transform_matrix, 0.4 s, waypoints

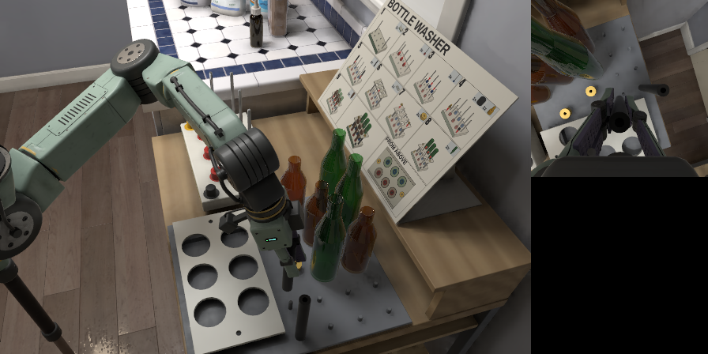R 692 -160 945, 28 -10 -96, -32 -95 1, 18. Base. Camera 526 -566 1582, 20 68 -70, 96 -27 1
matrix: 0.906 -0.319 0.277 0.692 -0.303 -0.948 -0.100 -0.160 0.295 0.007 -0.956 0.945; gripper: 0.018
base: 0.000 0.000 0.000

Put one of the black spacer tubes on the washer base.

matrix: 0.939 -0.219 0.265 0.669 -0.206 -0.976 -0.075 -0.043 0.275 0.016 -0.961 1.015; gripper: 0.009
